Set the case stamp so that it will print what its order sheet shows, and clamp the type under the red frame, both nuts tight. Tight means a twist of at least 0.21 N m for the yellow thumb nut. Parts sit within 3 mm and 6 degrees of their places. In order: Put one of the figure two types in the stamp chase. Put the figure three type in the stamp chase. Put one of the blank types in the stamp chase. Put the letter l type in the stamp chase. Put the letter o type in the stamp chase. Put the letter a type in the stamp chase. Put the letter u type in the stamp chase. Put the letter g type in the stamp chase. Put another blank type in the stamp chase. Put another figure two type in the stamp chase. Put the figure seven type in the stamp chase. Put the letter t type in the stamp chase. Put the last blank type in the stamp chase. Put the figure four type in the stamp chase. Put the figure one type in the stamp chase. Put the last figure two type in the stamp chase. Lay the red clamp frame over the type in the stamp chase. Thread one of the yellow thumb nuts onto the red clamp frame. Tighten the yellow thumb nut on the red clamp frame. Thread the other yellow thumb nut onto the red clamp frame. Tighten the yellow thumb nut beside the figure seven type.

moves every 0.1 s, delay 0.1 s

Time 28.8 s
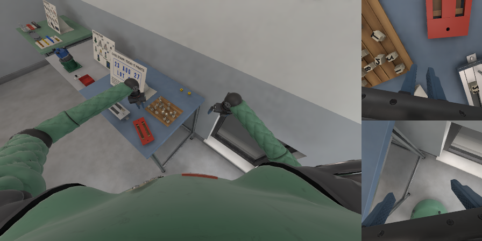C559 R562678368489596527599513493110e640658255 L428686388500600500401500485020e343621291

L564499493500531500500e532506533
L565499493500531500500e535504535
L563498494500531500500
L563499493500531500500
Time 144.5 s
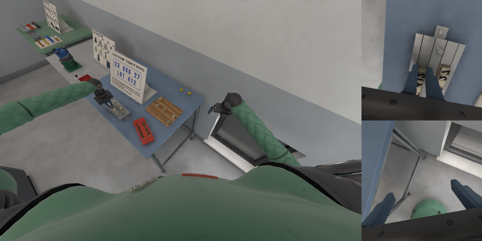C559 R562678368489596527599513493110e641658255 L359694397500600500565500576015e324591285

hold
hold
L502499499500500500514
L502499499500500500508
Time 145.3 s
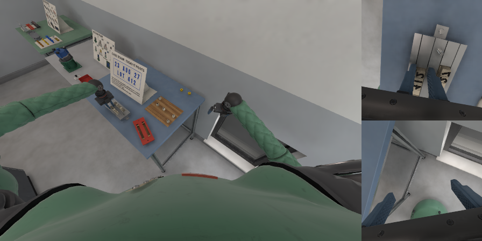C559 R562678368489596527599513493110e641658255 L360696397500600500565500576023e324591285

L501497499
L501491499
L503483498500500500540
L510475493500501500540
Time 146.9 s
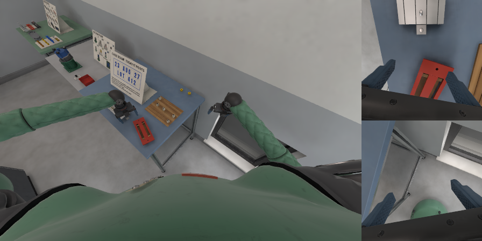C559 R562678369489596527599513493110e641658255 L411685361500600500582500557100e321591280

L545507467500506500500
L532509477
L518511486
L507507495
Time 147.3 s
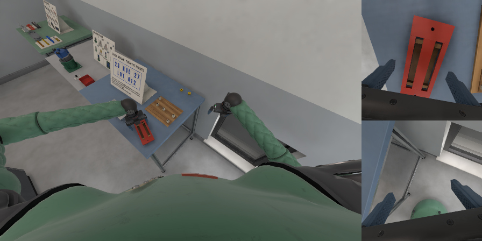C559 R562678369489596527599513493110e640658255 L429688349500600501586500551100e326597285

hold
hold
hold
hold
hold
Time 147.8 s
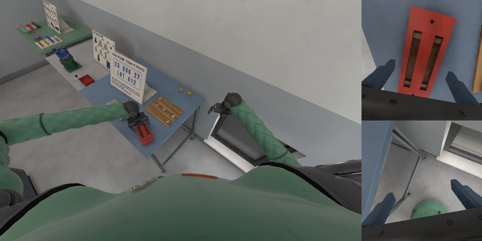C559 R562678369489596527599513493110e641658255 L431690348500600501586500551100e327599286

L499499499
hold
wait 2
L499505500
L498511500
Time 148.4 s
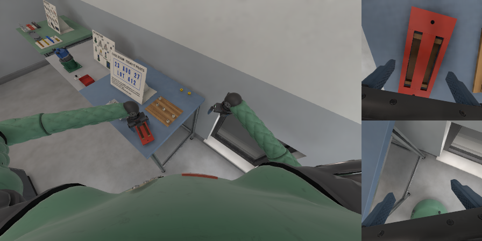C559 R562678369489596527599513493110e641658255 L430690348500600501586500551100e327599285

L499515500
L500515500500501500500
L501513499
L500509499500500500500
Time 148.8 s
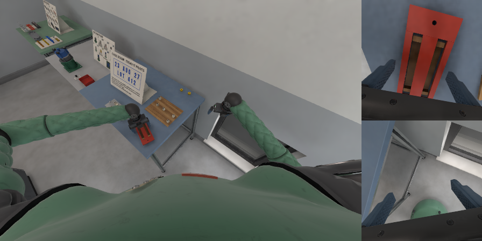C559 R562678369489596527599513493110e640658255 L430696348500600500587500550100e328601285

hold
L500501499
L501499499500500500470
hold
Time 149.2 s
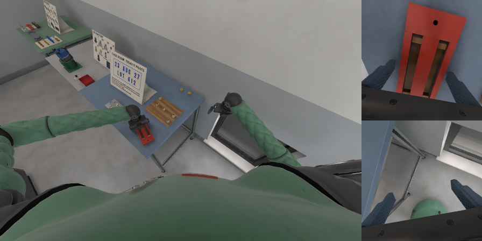C559 R562678369489596527599513493110e640658255 L430698348500600500586500550100e328602285

hold
hold
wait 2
L500498499
L500493499
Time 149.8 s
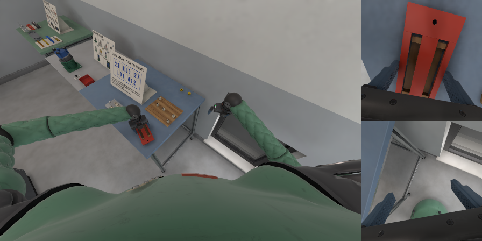C559 R562678369489596527599513493110e640658255 L430698348500600500586500550085e328602286

L500487499
L498478501
L494472504
L483473513500498500500
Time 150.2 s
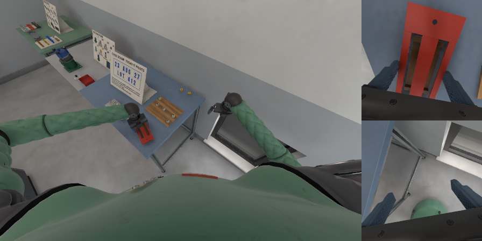C559 R562678369489596527599513493110e641658255 L429693348500600500586500550085e327600285

L472479521500496500500
L463487528500494500500
L459493532500493500500
L457497534500492500500e495489499
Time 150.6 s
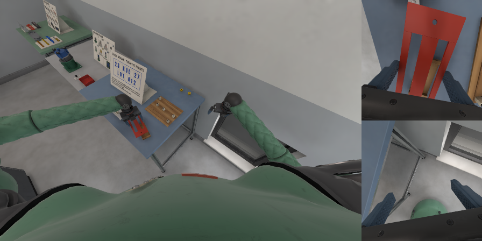C559 R562678369489596527599513493110e640658255 L417686358500600500583500556085e323594283

L457498534501492500500
L458497533501492501500
L458497532500493501500
L458497532500493500500
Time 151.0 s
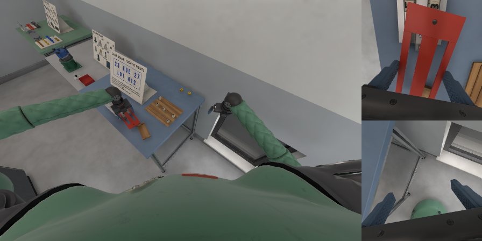C559 R562678369489596527599513493110e641658255 L399685372500600500576500565085e321590281

L458498532501493500500
L457498533501492500500
L459498533500492501500
L465500528500494501500e507500514
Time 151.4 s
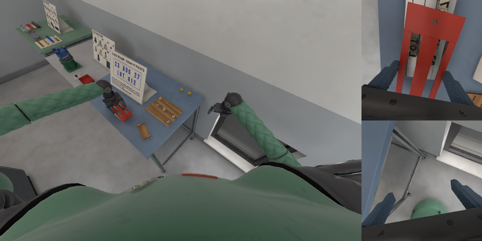C559 R562678368489596527599513493110e641658255 L381686386501600500569500572085e321589281

L472501523501496500500e507501514
L481503515501498500500
L491504507
L498502501
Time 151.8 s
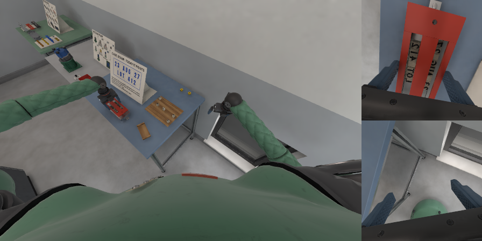C559 R562678368489596527599513493110e641658255 L371687394500600500565500576085e323588284

hold
L501498499
hold
hold
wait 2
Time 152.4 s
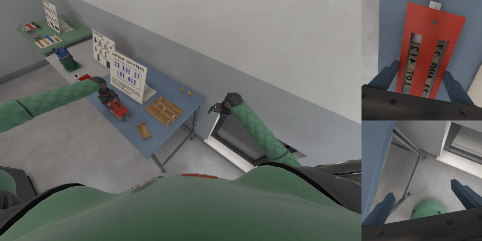C559 R562678368489596527599513493110e641658255 L370688395500600500565500576085e323589285

L502497499
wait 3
L501499499500499500500
L501500499
L501501499
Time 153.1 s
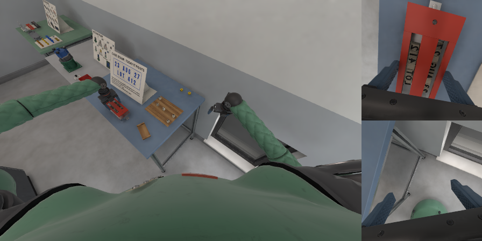C559 R562678368489596527599513493110e641658255 L370689395500600500565500576085e323589285

L501501499
L501500499
L501500499
hold
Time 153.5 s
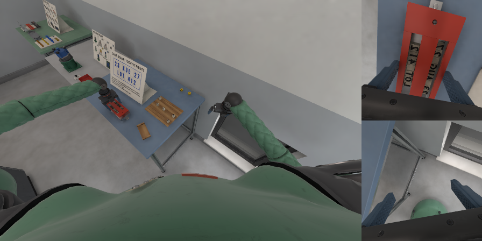C559 R562678368489596527599513493110e641658255 L370690395500600500564500576085e324590285

hold
hold
L501500499
L501502499
L502503499
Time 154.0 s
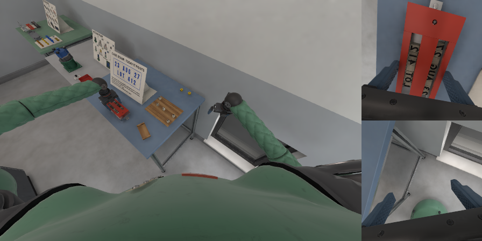C559 R562678368489596527599513493110e641658255 L370690395500600500564500576085e324590285

L501502499
L501502499
L501501499
hold
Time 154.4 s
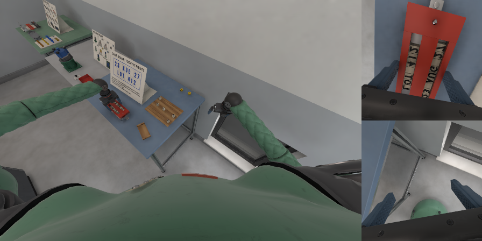C559 R562678368489596527599513493110e641658255 L371693395500600500565500576085e324591286

L501498499
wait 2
L501500499
L501503499
L501504499
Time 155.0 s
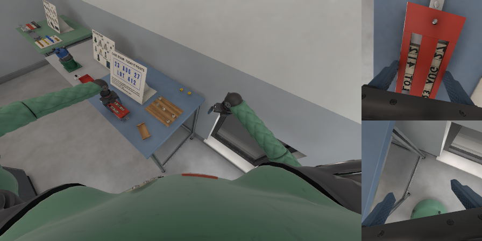C559 R562678368489596527599513493110e641658255 L371693395500600500565500576085e324591286

L501503499
hold
hold
hold
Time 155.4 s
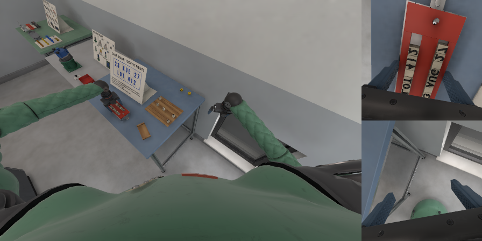C559 R562678368489596527599513493110e641658255 L371695395500600500564500576085e325592286

L501498499500500500514
L501498499500500500512
hold
hold
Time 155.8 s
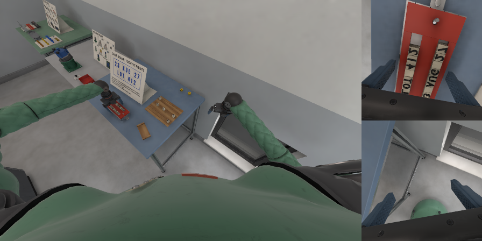C559 R562678368489596527599513493110e641658255 L371695395500600500565500576099e325592286

L501494499
L502487499
L510479498500499500500
L523475496500497500500
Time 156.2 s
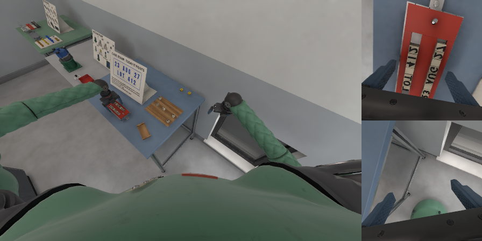C559 R562678368489596527599513493110e641658255 L371693395500600500564500576097e325591286

L540477495500492500460e507498514
L555485493500486501460
L564493493500482500460
L568498493500481500500
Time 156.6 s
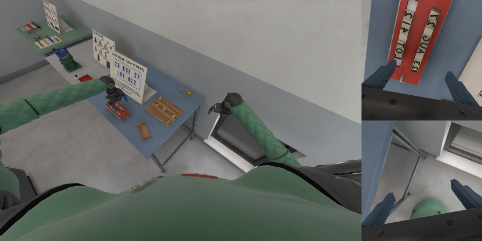C559 R562678368489596527599513493110e641658255 L388685393500600500553500585085e326590289

L567498498500480500467
L567498504500481500500e531518534
L567499509500481499500e536518538
L564499513500481500500e539519538
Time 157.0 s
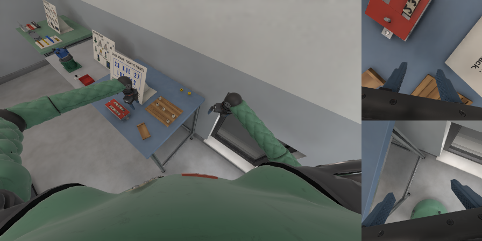C559 R562678368489596527599513493110e641658255 L416686393500600500528500596045e334597298

L565499517500480500500e544521539
L565498520500480500500e548519540
L562498523500481500500
L561498525500481500500
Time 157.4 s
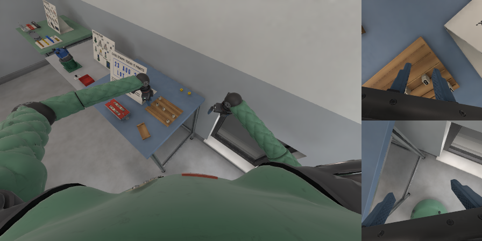C559 R562678368489596527599513492110e640658255 L442686401500600500500500600042e350604313

L561498526501480500500
L560498527501480500500
L560499528501481500500e561510533
L560499529500481500500e564508531
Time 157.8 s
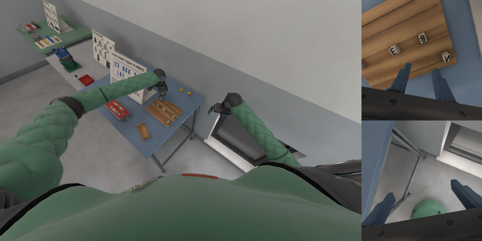C559 R562678368489596527599513492110e640658255 L467686412500600500472500596042e370611326

L558498529501481500500e565506528
L557498528501481499500e566505525
L559497529501480499500
L557498529501481500500
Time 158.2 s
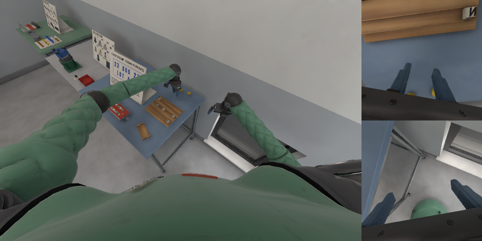C559 R562678368489596527599514492110e640658254 L491686424500600499446500584042e395613338

L556500528501482500500
L551504525501485500500
L540509519501489500500
L524512512
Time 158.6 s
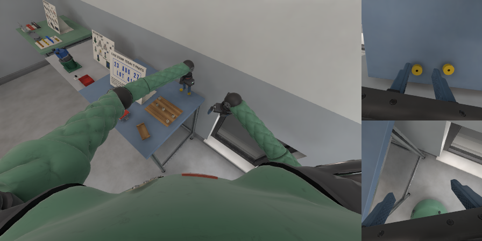C559 R561678368489596527599514492110e639658254 L513687436500600499428500569042e423613344

L508511505
hold
L498500499
hold
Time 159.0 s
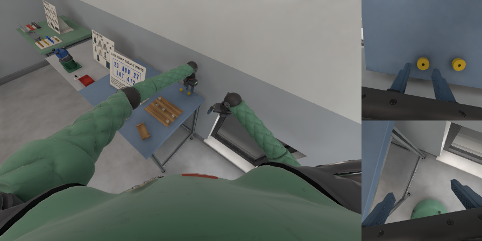C559 R561678368489596527599514493110e639658254 L517691438500600500426500567042e433614345

hold
hold
hold
L498498498
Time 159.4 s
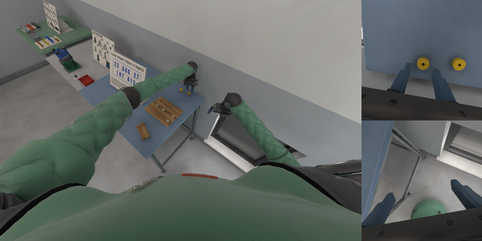C559 R561678368489596527599514493110e639658254 L517691438500600500426500568042e433614345

hold
hold
L499498498
hold
L499499498
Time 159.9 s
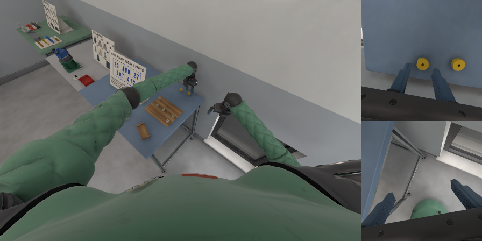C559 R561678368489596527599514493110e639658254 L517691438500600500426500568042e433614345

L498506500e514498501
L498514501e518500500
L498518501
L499518499
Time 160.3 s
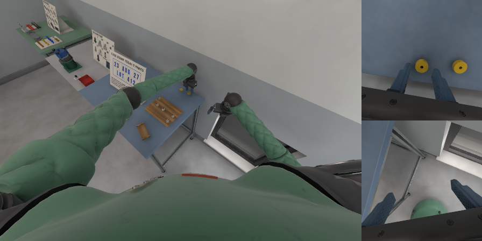C559 R561678368489596527599514493110e639658254 L517695439500600500426500568042e434614345

L498513499
L499506498500500500474
hold
L499499498
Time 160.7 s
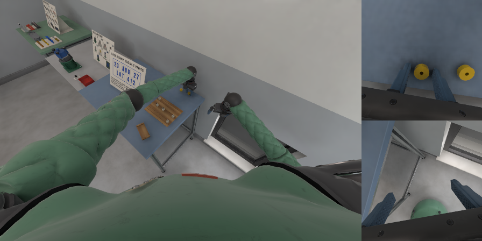C559 R561678368489596527599514493110e639658254 L517701439500600500426500568032e436616344

hold
L499497499
L499489499
L498479498
L490468495500498500500
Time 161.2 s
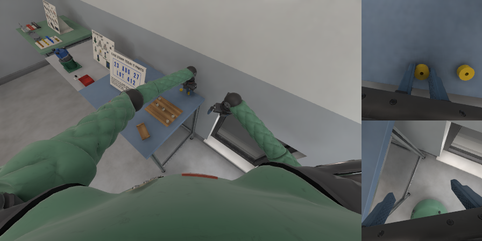C559 R561678368489596527599514493110e639658254 L517700439500600500426500568026e436616344

L479462489500494500500
L463468482500482499500e456499497
L450479475500469499500e446507489
L440491471499460499500e443515480
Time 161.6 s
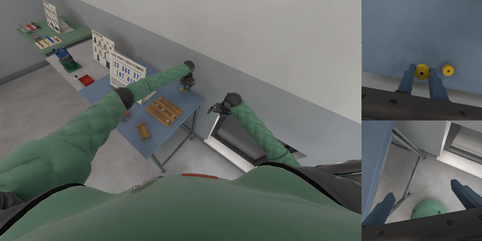C559 R561678368489596527599514493110e639658254 L509687435500600501419499559026e421614343

L438497470499458500500e447519475
L437500469499457500500e448519471
L437500468499457500500
L438499469500457500500
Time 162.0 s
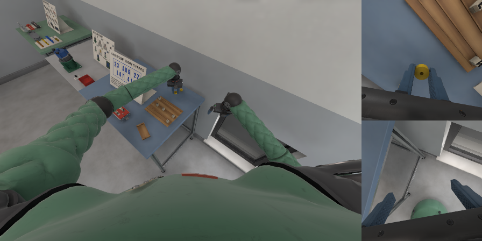C559 R561678368489596527599514493110e640658254 L485685423500600501400500504026e395621333

L436500469500457500500
L436500470499457500500e456513463
L436500469499457500500
L436500469499456500500
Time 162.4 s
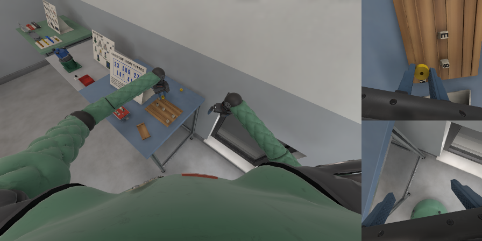C559 R562678368489596527599514493110e640658255 L459685411500600501415501447026e374628317

L437500469500457500500
L436499469500456500500e464506457
L436499469500457500500e465503457
L436499469500457500500e467501457
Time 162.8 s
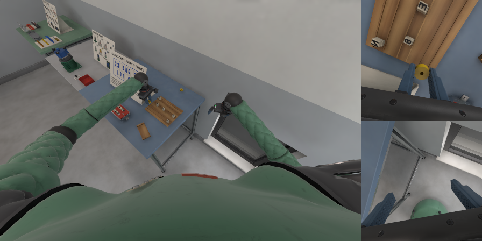C559 R562678368489596527599514493110e640658255 L434685399500600501462501407026e357632298

L436500469499456500500
L437499470500457500500
L439499471500459500500
L444500473500463501500e477494462
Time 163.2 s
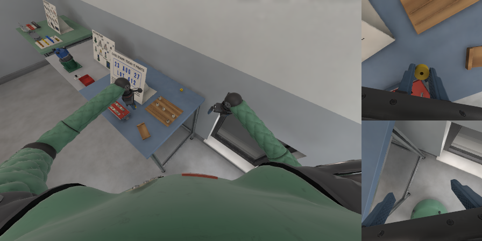C559 R562678368489596527599514493110e641658255 L408685387501600500524500403026e343632278

L451501476499469501500
L465503482499481500500
L479505488500492500500
L491503495
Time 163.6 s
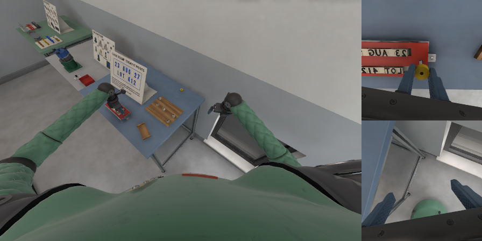C559 R562678369489596527599513493110e641658256 L388686378500600500562500422026e334629263

hold
L501498499
hold
hold
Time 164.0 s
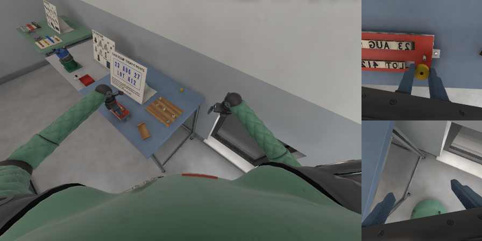C559 R562678369489596527599513493110e641658256 L385687377500600500564500423026e333628261

hold
L501498499
L502499500
hold
hold
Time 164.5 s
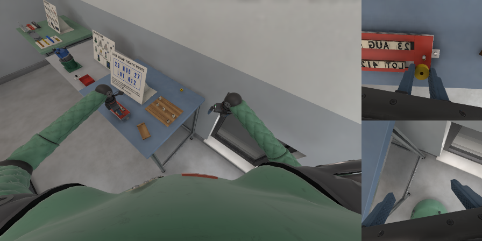C559 R562678369489596527599513493110e641658256 L386687377500600500563500423026e333628261

hold
L505498502
L509499505
L510500506
L507500504
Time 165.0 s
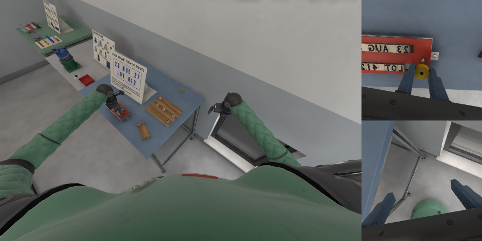C559 R562678369489596527599513493110e641658256 L387687378500600500563500423026e335629263

L504500502
L502501500
L501501499
L501502499
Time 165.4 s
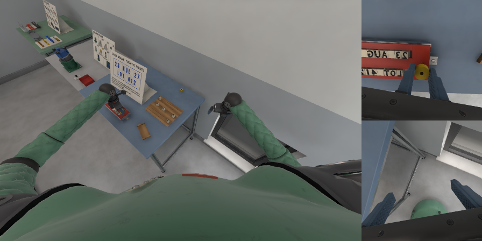C559 R562678369489596527599513493110e641658255 L389688379500600500563500423026e336631264

L501502499
L501502499
L500501499
hold
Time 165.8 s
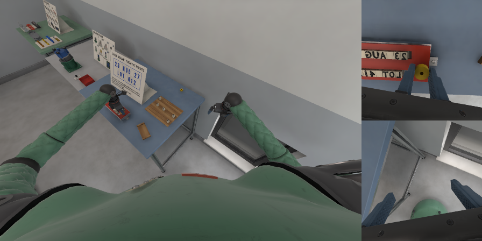C559 R562678369489596527599513493110e641658255 L389689379500600500563500423026e336631264

hold
hold
L501501499
L501504499
L501506499
